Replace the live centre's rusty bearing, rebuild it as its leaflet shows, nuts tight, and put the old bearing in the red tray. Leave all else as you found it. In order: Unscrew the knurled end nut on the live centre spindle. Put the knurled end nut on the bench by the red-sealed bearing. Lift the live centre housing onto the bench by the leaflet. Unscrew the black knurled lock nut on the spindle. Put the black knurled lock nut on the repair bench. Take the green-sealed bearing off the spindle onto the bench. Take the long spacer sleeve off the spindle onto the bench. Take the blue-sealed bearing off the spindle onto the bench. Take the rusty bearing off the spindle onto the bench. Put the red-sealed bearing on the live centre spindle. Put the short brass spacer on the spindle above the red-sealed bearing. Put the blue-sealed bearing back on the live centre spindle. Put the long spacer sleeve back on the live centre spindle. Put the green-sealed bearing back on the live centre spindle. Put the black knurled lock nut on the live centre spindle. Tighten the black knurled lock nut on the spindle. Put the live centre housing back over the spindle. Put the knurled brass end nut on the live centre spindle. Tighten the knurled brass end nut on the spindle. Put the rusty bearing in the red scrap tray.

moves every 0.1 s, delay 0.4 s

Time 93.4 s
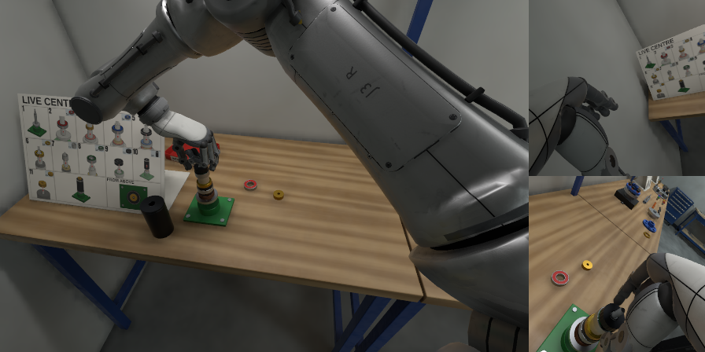C541 R463597369500600500600500490025t514522634i517579635m507547580r489543572e503507329 L345514279500600501534500406104t509510633i525388635m507387635r489387631e359519187 E480541

Rt500504499i500493498m500500499r500500499
Rt501511497i502487497m500500497r500500497
Rt501517495i502481495m500500496
R501499499500498500500t501516496r500500497
R502499499500491500500t501516496m500500497r500500497
R502499499500482500500t501516496m500500497r500500497e501492496
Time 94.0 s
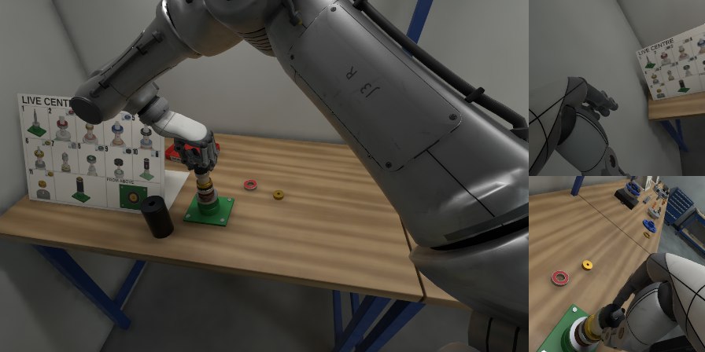C541 R463597369500600500600500490016t515529634i516573635m507547579r489543570e503507329 L345514279500600501534500406104t509510633i525388635m507387635r489387631e359519187 E480541

R502499499500472500500t501516496m500500497r500500497
R501499499500463500500t501516496m500500497r500501497
R502498499500455501500t501516496m500500497r500501497
R502499499500449501500t501516496m500500497r500501497e524475498
R502499499500446501500t501516496m500500497
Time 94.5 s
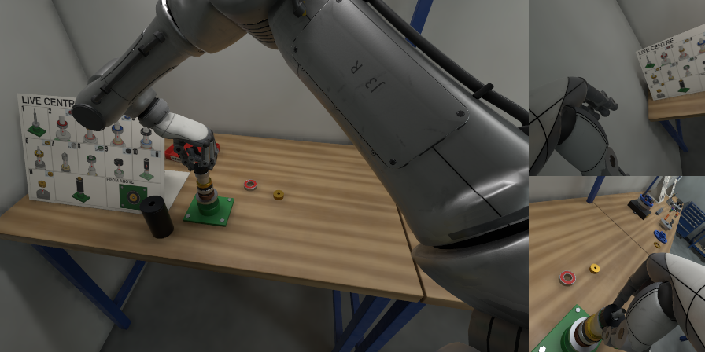C541 R463597369501600500599499514015t515529634i516572635m507547574r490543565e505503327 L345514279500600500534500406104t509510633i525388635m507387635r489387631e359519187 E480541

R501498499500446501500t501516496m500501497r500501498
R501499499500446501500t501516496e541486509
R501499499500446501500t500516496r499502499e553499519
R501499499500446501500t500516496
R501499499500446502500t500516495
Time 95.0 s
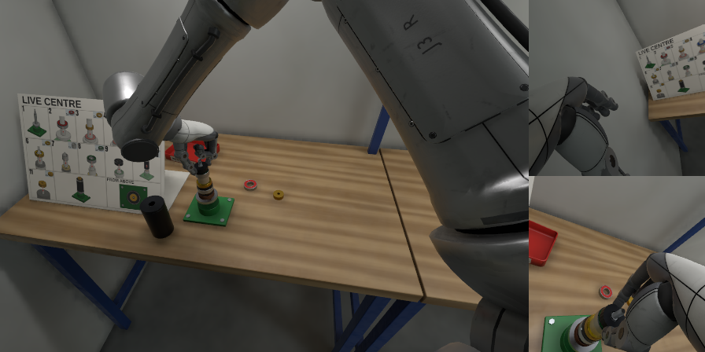C541 R463597369501600500552500586015t515529634i516572635m507548569r489545561e519492328 L345514279500600501534500406104t509510633i525388635m507387635r489387631e359519187 E480541

R501499499499446502500t500516495e564524525
R501499499499446502500t500516495
R502499500499446502500t500515496
R501500499499446501500t500516496e511493496
R501500498499446501500t500516496
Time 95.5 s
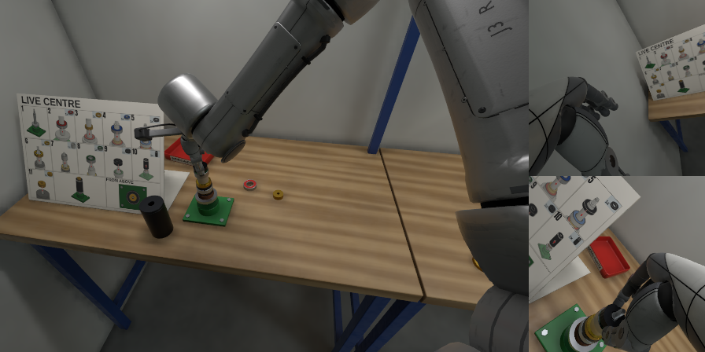C541 R462597369501600500459500591015t515529634i516573635m507548568r488547560e546495338 L345514279500600501534500406104t509510633i525388635m507387635r489387631e359519187 E480541

R500498499500449502500t500516496e461477484
R500497500500459502500t499515496e473496496
R502499500499468500500t500517495i503486496e486510506
R503499500498473500500t500518495e491515509
R502499500499470500500t500519495e492521512
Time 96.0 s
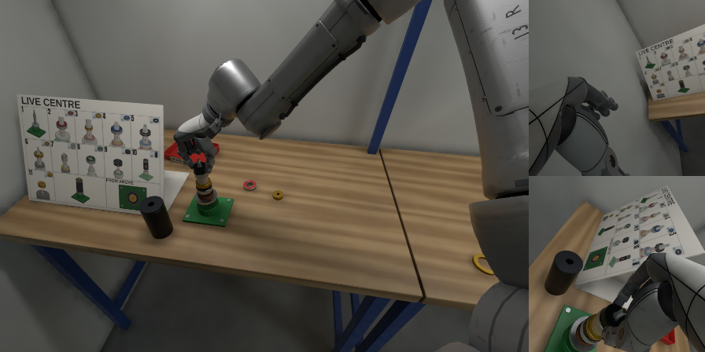C541 R462597369499600501402499520016t515527634i516571635m507548568r488547560e549491335 L344514278500600501534501406104t509510633i525388635m507387635r489387631e358520187 E480541

R500498499499460500500t500517496i502485496e493536520
R500498499499452500500t500517496e491549525
R501499499499448500500t500518495e485557525
R501499499499447500500t500518495e476560521
R501500500500446499500t500518495e463555513
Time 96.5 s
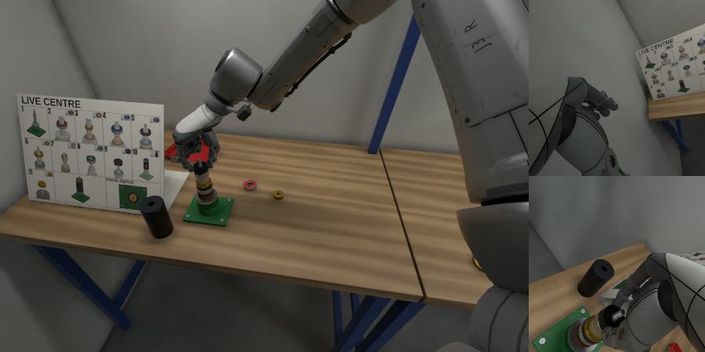C541 R462597368499600501408499460016t515527634i517571635m507548568r488547560e545500340 L344514278500600501534501406104t509510633i525388635m507387635r489387631e359519187 E480541

R501500500500446499500t500518495
R501499500500447499500t500517495
R500499499500453499500t500517495
R500499499500472499500t500517495
R500499499500490499500t500517495
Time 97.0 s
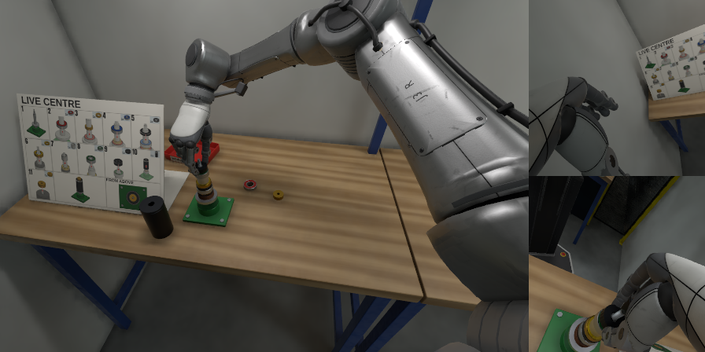C541 R463597368499600500480500402016t515528634i517572635m507548568r488547560e532524348 L344514278500600501534501406104t509510633i525388635m507387635r489387631e359520186 E480541

Rt500517495
R501499499t500517496
Rt500511497i501489497
R501499499500502500500t500503500i500498500
R501499499500505500500t500499500i500501500
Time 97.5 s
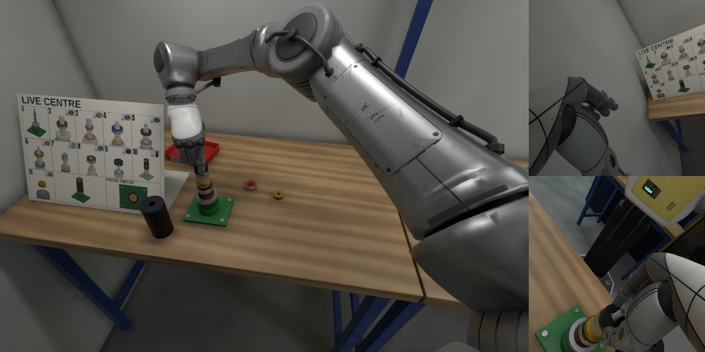C541 R463597368500600499523499403016t515529634i517572635m507548568r488547560e520528345 L345514278500600500534500406104t509510633i525388635m507387635r489387631e359519187 E480541

R501499499500510500500
R501500499501516501500t500499500i500501500
R502500499501526501500e522492505
R503499499500536501500t499497500i500503500
R503498499500546500500t499495500i500506500m500499505r500498504
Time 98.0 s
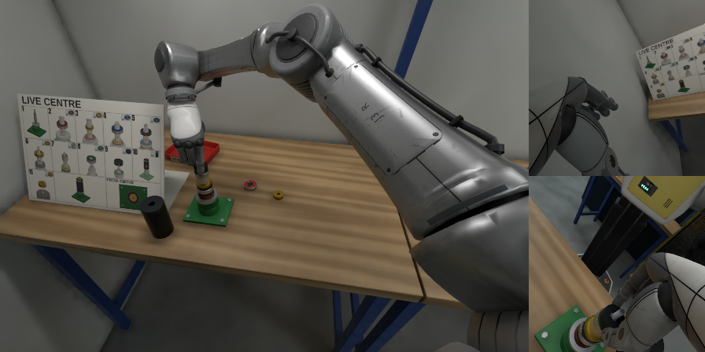C541 R463597368501600499516499401018t515527634i517574636m507548568r488547560e522528346 L345514278500600501534500406104t509510633i525388635m507387635r489387631e359519187 E480541

R503498499500552501500i499504500m500498508r501497507
R502498499500554501500t500498500m499498508r501497507e550480501
R502498499500554502500m499500506r500499506
R501498499500554502500m499501504r500500504e539473492
R501499499500555502500m500500502r500500503
